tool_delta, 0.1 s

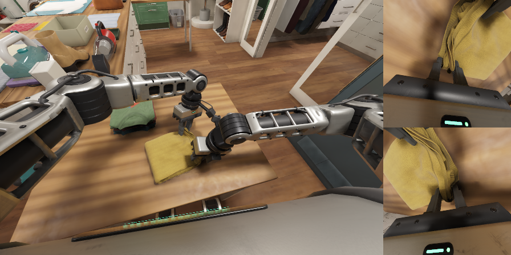R 23 443 179, -37 93 4, 91 36 18, 27. L -31 445 295, -21 93 -29, -71 -35 -61, 26. Base. Head -8 55. Camera 1265, 0 82 57, 100 0 0

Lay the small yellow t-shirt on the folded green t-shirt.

R501500500503501500497 L500501501496500500497 B500500500
